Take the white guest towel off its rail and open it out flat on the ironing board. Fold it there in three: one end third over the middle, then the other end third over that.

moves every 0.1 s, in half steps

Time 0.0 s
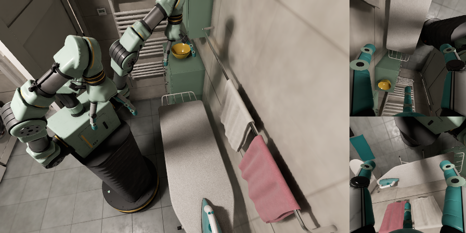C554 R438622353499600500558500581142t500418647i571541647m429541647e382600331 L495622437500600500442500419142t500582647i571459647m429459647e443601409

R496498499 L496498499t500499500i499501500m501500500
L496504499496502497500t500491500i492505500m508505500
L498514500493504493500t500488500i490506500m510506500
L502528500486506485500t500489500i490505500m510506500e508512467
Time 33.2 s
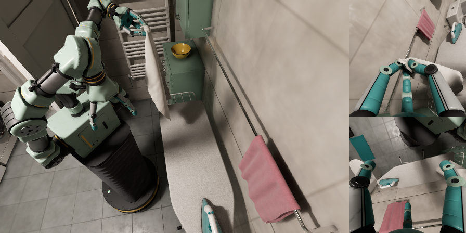C554 R438622353499600500558500581142t500418647i571541647m429541647e382600331 L464595437582531452443533424000t500508647i506494648m495494648e408597399

hold
hold
hold
hold
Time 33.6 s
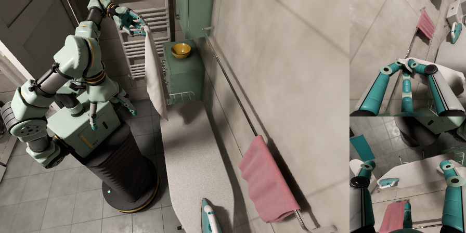C554 R438622353499600500558500581142t500418647i571541647m429541647e382600331 L464595437582531452443533424000t500508647i506494648m495494648e408597399

hold
hold
hold
hold
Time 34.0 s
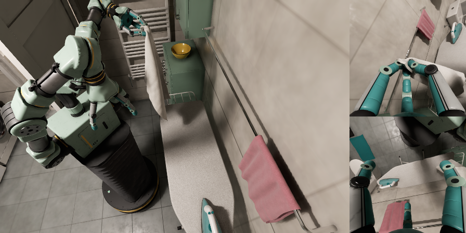C554 R438622353499600500558500581142t500418647i571541647m429541647e382600331 L464595437582531452443533424000t500508647i506494648m495494648e408597399

hold
hold
hold
hold
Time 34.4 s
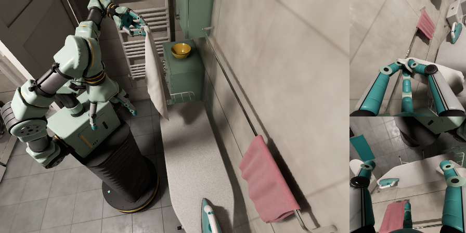C554 R438622353499600500558500581142t500418647i571541647m429541647e382600331 L464595437582531452443533424000t500508647i506494648m495494648e408597399

hold
hold
hold
hold
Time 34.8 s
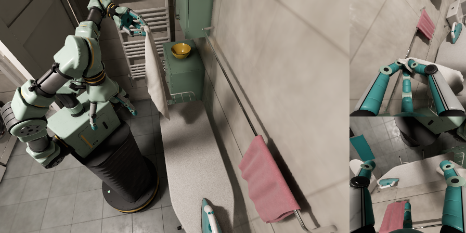C554 R438622353499600500558500581142t500418647i571541647m429541647e382600331 L464595437582531452443533424000t500508647i506494648m495494648e408597399

hold
hold
hold
hold
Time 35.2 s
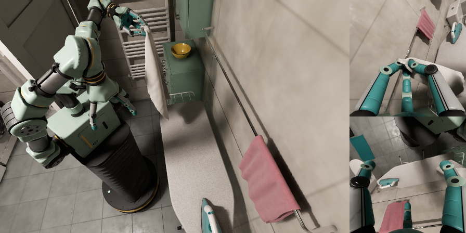C554 R438622353499600500558500581142t500418647i571541647m429541647e382600331 L464595437582531452443533424000t500508647i506494648m495494648e408597399

hold
hold
hold
hold
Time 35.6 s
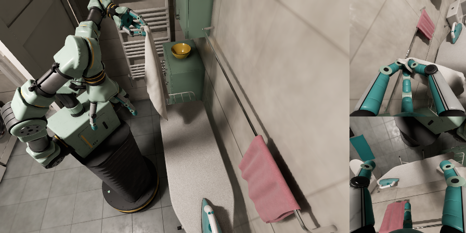C554 R438622353499600500558500581142t500418647i571541647m429541647e382600331 L464595437582531452443533424000t500508647i506494648m495494648e408597399

hold
hold
hold
hold
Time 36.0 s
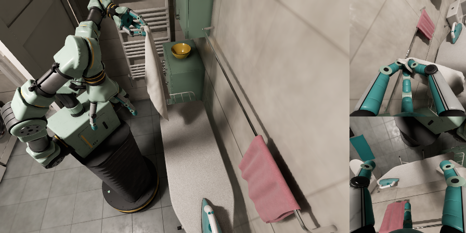C554 R438622353499600500558500581142t500418647i571541647m429541647e382600331 L464595437582531452443533424000t500508647i506494648m495494648e408597399

hold
hold
hold
hold
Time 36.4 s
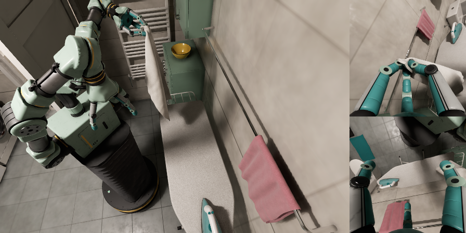C554 R438622353499600500558500581142t500418647i571541647m429541647e382600331 L464595437582531452443533424000t500508647i506494648m495494648e408597399

hold
L505500495499502504500
L518504489501504508500
L534510480502506514500
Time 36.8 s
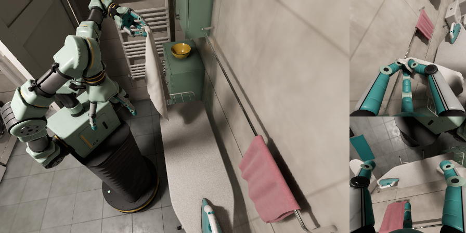C554 R437622353499600500558500581142t500418647i571541647m429541647e382600331 L465595437581533451442531425000t500508647i506494648m495494648e409597399

L545516475501508518500
L550518470502510521500e529502495
L550520468502510523500e529502497
L551518466502512523500
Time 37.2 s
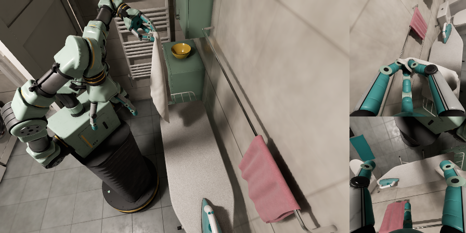C554 R438622353499600500558500581142t500418647i571541647m429541647e382600331 L474599432573543447434525429000t500508647i506494648m495494648e413597399

L548518468502510523500
L546518470502512523500e532500506
L544518471502512523500e529500509
L541518473502514523500
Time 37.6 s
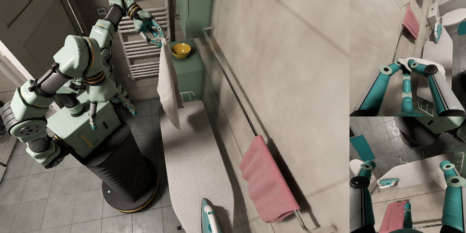C554 R438622353499600500558500581142t500418647i571541647m429541647e382600331 L482603427563553443427516434000t500508647i506494648m495494648e418597400

L537518474504514521500
L535518476507518519500
L530518477509520516500e519496520
L529518477510522512500i468521470e517496521
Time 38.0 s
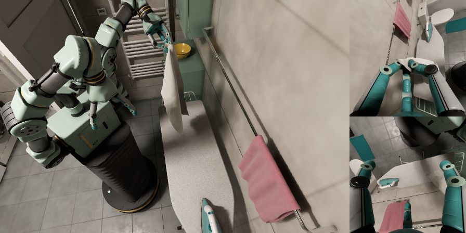C554 R438622353499600500558500581142t500418647i571541647m429541647e382600331 L488606423551561440419510442000t500508647i506494647m495494648e422597403

L524516478511522508500
L522516478511522506500
L522516478511522504500
L520514477512524502500
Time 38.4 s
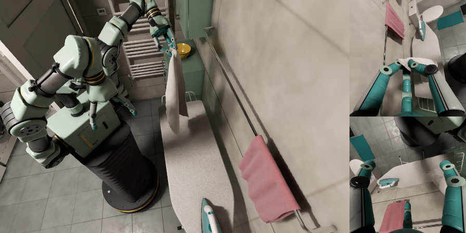C554 R437622353499600500558500581142t500418647i571541647m429541647e382600331 L492610419541567438412510453000t500508647i506494647m495494648e425597406

L518514477512524500500
L514512478513524498500
L512512480511524498500
L510510479511524496500
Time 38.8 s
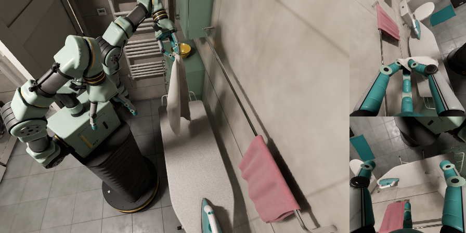C554 R438622353499600500558500581142t500418647i571541647m429541647e382600331 L495612415533571438407513466000t500508647i505494647m495494648e427597407

L509510481511524496500
L509510481513524496500
L509510481513524496500
L507508481513524494500
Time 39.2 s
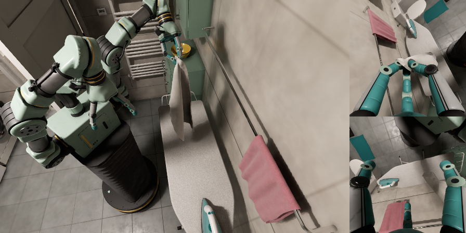C554 R438622353499600500558500581142t500418647i571541647m429541647e382600331 L497615413526575439404517480000t500508647i505494647m495494648e429597409

L505508483511524494500
L503508482511524494500
L501506484511524494500
L499506482511524494500
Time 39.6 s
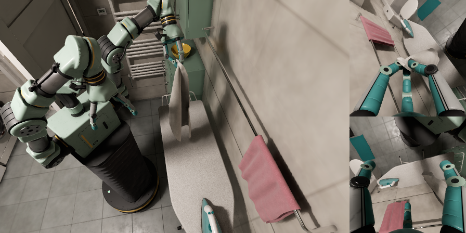C554 R438622353499600500558500581142t500418647i571541647m429541647e382600331 L498617410520578441402521494000t500508647i505494647m495494648e431597410

L499506482513524496500
L497506483513524496500
L497506483513524496500
L495506485511524496500
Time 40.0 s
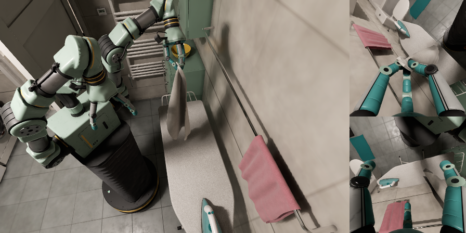C554 R438622353499600500558500581142t500418647i571541647m429541647e382600331 L498618407514582444403523509000t500508647i505494647m494494648e432597411

L493504484511522496500
L492504486511518498500
L492502488508514499500
hold
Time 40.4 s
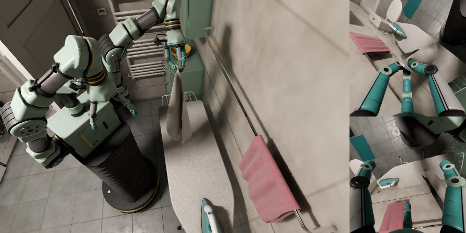C554 R438622353499600500558500581142t500418647i571541647m429541647e382600331 L498619405510584447405523520000t500508647i505494647m494494648e432597411

L492498497502506500500m534522468
hold
hold
hold
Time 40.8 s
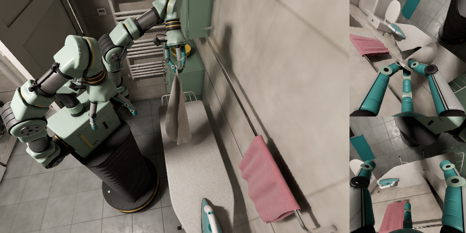C554 R438622353499600500558500581142t500418647i571541647m429541647e382600331 L498620405508585448405523522000t500508647i505494647m494494648e432597412

L496496499
hold
hold
hold
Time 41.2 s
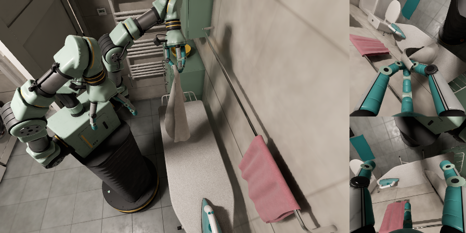C554 R438622353499600500558500581142t500418647i571541647m429541647e382600331 L498619405508585447405523522000t500508647i505494647m494494648e432597412

hold
hold
hold
hold
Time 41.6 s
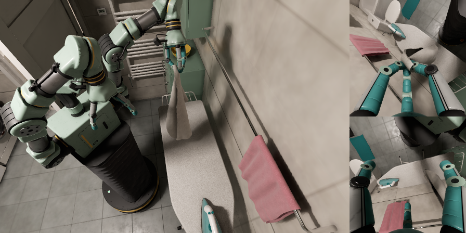C554 R438622353499600500558500581142t500418647i571541647m429541647e382600331 L498619405508585447405523522000t500508647i505494647m494494648e432597412

hold
hold
hold
hold
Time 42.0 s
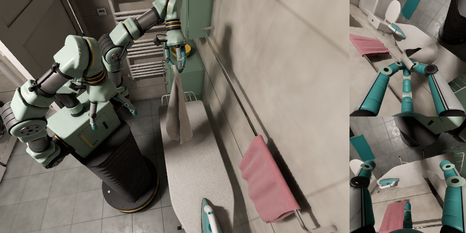C554 R438622353499600500558500581142t500418647i571541647m429541647e382600331 L498619405508585447405523522000t500508647i505494647m494494648e432597412

hold
hold
hold
hold
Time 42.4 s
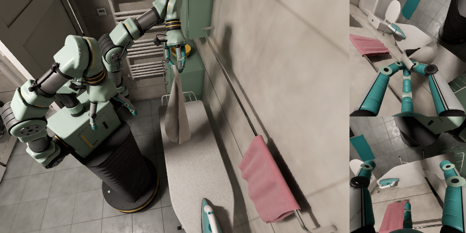C554 R438622353499600500558500581142t500418647i571541647m429541647e382600331 L498619405508585447405523522000t500508647i505494647m494494648e432597412

hold
hold
hold
hold
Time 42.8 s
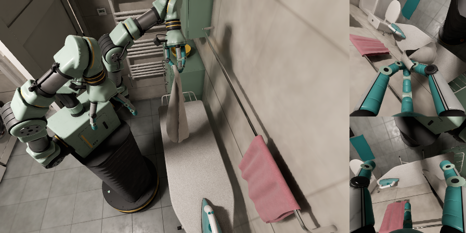C554 R438622353499600500558500581142t500418647i571541647m429541647e382600331 L498619405508585447405523522000t500508647i505494647m494494648e432597412

hold
hold
hold
hold
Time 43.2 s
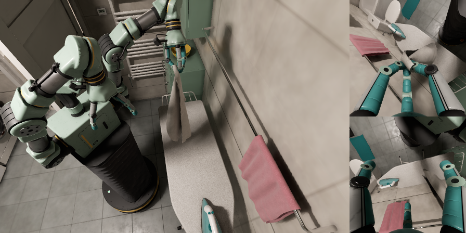C554 R438622353499600500558500581142t500418647i571541647m429541647e382600331 L498619405508585447405523522000t500508647i505494647m494494648e432597412

hold
hold
hold
hold
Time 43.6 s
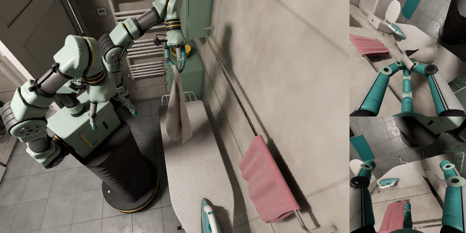C554 R438622353499600500558500581142t500418647i571541647m429541647e382600331 L498619405508585447405523522000t500508647i505494647m494494648e432597412

hold
hold
hold
hold
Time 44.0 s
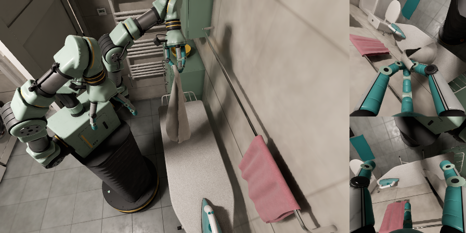C554 R438622353499600500558500581142t500418647i571541647m429541647e382600331 L498619405508585447405523522000t500508647i505494647m494494648e432597412

hold
hold
hold
hold
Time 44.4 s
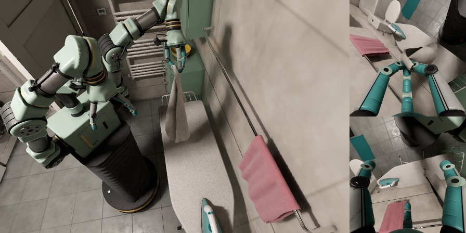C554 R438622353499600500558500581142t500418647i571541647m429541647e382600331 L498619405508585447405523522000t500508647i505494647m494494648e432597412

hold
hold
hold
hold
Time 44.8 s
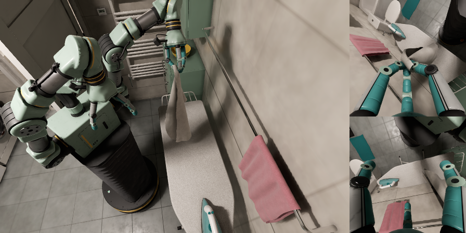C554 R438622353499600500558500581142t500418647i571541647m429541647e382600331 L498619405508585447405523522000t500508647i505494647m494494648e432597412

hold
hold
hold
hold
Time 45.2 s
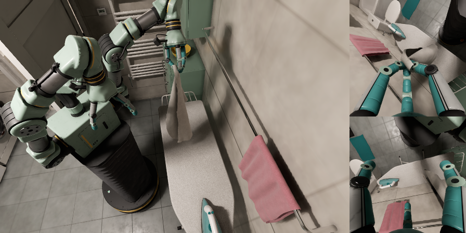C554 R438622353499600500558500581142t500418647i571541647m429541647e382600331 L498619405508585447405523522000t500508647i505494647m494494648e432597412

hold
hold
hold
hold
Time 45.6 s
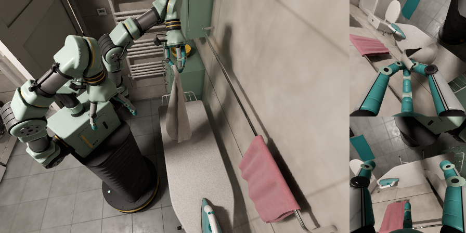C554 R438622353499600500558500581142t500418647i571541647m429541647e382600331 L498619405508585447405523522000t500508647i505494647m494494648e432597412

hold
hold
hold
hold
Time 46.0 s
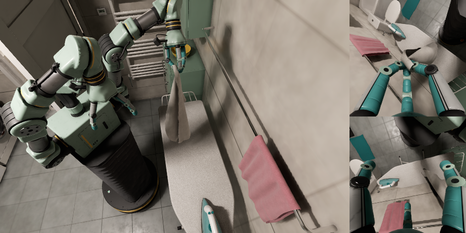C554 R438622353499600500558500581142t500418647i571541647m429541647e382600331 L498619405508585447405523522000t500508647i505494647m494494648e432597412

hold
hold
hold
hold
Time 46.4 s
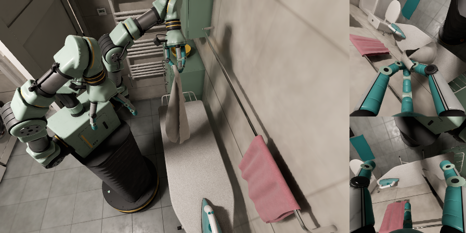C554 R438622353499600500558500581142t500418647i571541647m429541647e382600331 L498619405508585447405523522000t500508647i505494647m494494648e432597412

hold
hold
hold
hold
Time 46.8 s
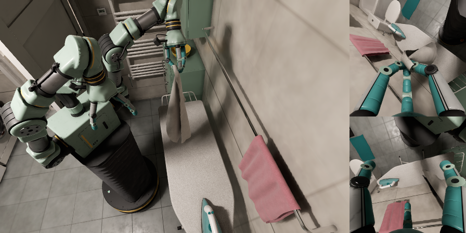C554 R438622353499600500558500581142t500418647i571541647m429541647e382600331 L498619405508585447405523522000t500508647i505494647m494494648e432597412

hold
hold
hold
hold
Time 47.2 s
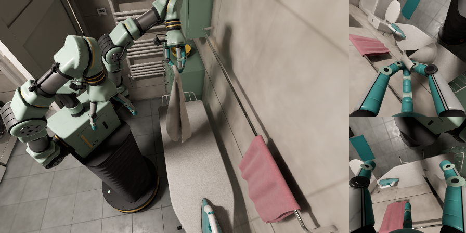C554 R438622353499600500558500581142t500418647i571541647m429541647e382600331 L498619405508585447405523522000t500508647i505494647m494494648e432597412

hold
hold
hold
hold
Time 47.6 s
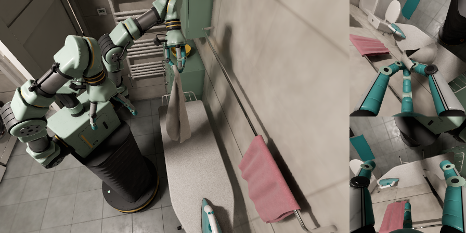C554 R438622353499600500558500581142t500418647i571541647m429541647e382600331 L498619405508585447405523522000t500508647i505494647m494494648e432597412

hold
hold
hold
hold
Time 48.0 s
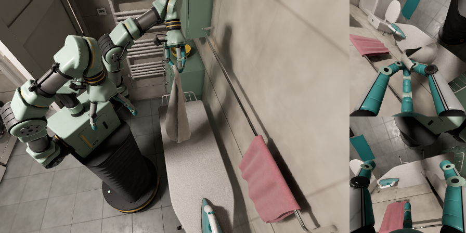C554 R438622353499600500558500581142t500418647i571541647m429541647e382600331 L498619405508585447405523522000t500508647i504494647m494494648e432597412

hold
hold
hold
hold
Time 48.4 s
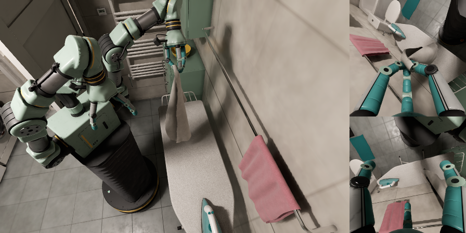C554 R438622353499600500558500581142t500418647i571541647m429541647e382600331 L498619405508585447405523522000t500508647i504494647m494494648e432597412

hold
hold
hold
hold
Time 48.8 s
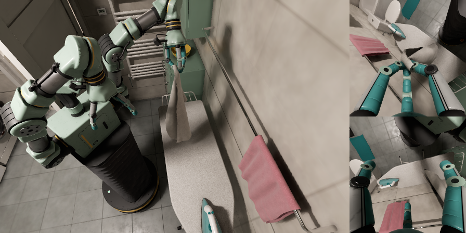C554 R438622353499600500558500581142t500418647i571541647m429541647e382600331 L498619405508585447405523522000t500508647i504494647m494494648e432597412

hold
hold
hold
hold
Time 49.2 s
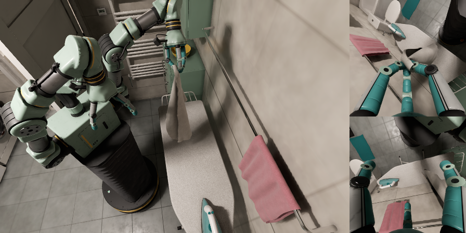C554 R438622353499600500558500581142t500418647i571541647m429541647e382600331 L498619405508585447405523522000t500508647i504494647m494494648e432597412

hold
hold
hold
hold
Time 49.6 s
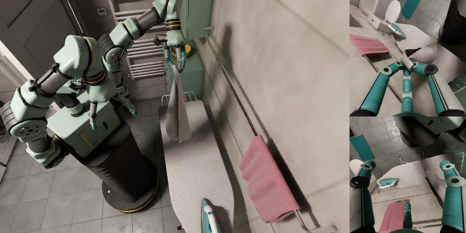C554 R438622353499600500558500581142t500418647i571541647m429541647e382600331 L498619405508585447405523522000t500508647i504494647m494494648e432597412

hold
hold
hold
hold
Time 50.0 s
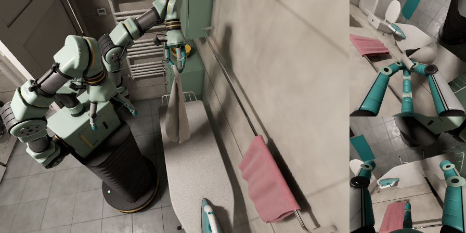C554 R438622353499600500558500581142t500418647i571541647m429541647e382600331 L498619405508585447405523522000t500508647i504494647m494494648e432597412

hold
hold
hold
hold
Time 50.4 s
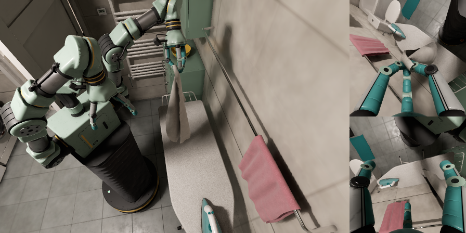C554 R438622353499600500558500581142t500418647i571541647m429541647e382600331 L498619405508585447405523522000t500508647i504494647m494494648e432597412

hold
hold
hold
hold
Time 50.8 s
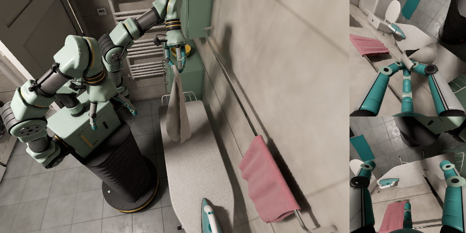C554 R438622353499600500558500581142t500418647i571541647m429541647e382600331 L498619405508585447405523522000t500508647i504494647m494494648e432597412

hold
hold
hold
hold
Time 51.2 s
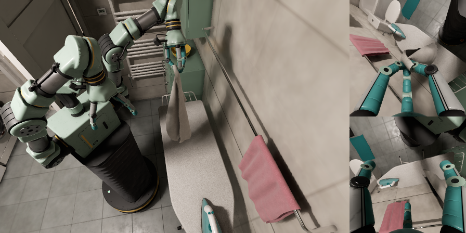C554 R438622353499600500558500581142t500418647i571541647m429541647e382600331 L498619405508585447405523522000t500508647i504494647m494494648e432597412

hold
hold
hold
hold
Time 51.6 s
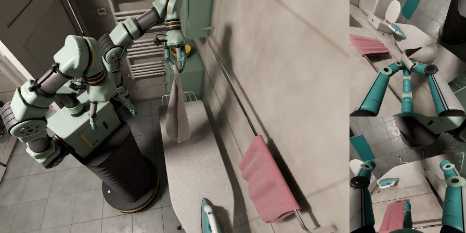C554 R438622353499600500558500581142t500418647i571541647m429541647e382600331 L498619405508585447405523522000t500508647i504494647m494494648e432597412

hold
hold
hold
hold
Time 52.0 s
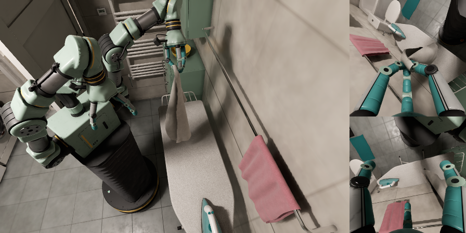C554 R438622353499600500558500581142t500418647i571541647m429541647e382600331 L498619405508585447405523522000t500508647i504494647m494494648e432597412

hold
hold
hold
hold
